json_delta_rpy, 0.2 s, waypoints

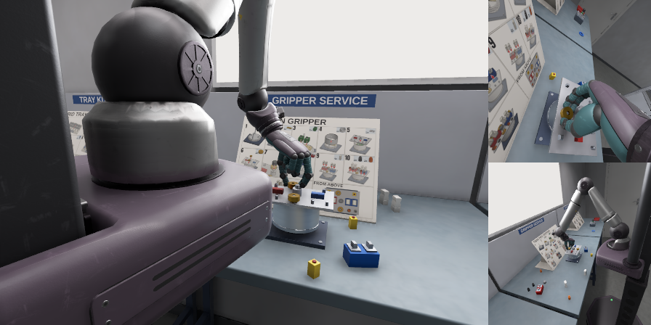R 467 34 112, 1 0 -100, 5 -100 0, 19, tips 15 28 124, 24 62 125, 6 62 125, -10 43 56, -22 42 51. Base. Camera -107 -240 311, 78 58 -23, 60 -80 1

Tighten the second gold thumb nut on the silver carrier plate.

{"arm": {"position": {"x": 0.2, "y": 0.6, "z": -0.8}, "rotation": {"roll": 0.2, "pitch": 0.7, "yaw": -12.0}, "grip": 0.06, "thumb": {"thumb_x": 0.0, "thumb_y": -1.0, "thumb_z": 0.0}, "index": {"index_x": 0.0, "index_y": 1.0, "index_z": 0.0}, "middle": {"middle_x": 0.0, "middle_y": 1.0, "middle_z": 0.0}, "ring": {"ring_x": -0.1, "ring_y": 0.2, "ring_z": -0.2}, "little": {"little_x": 0.5, "little_y": -0.6, "little_z": 0.7}}, "base": {"forward": -0.1, "left": -0.1, "turn_left": 0.0}}
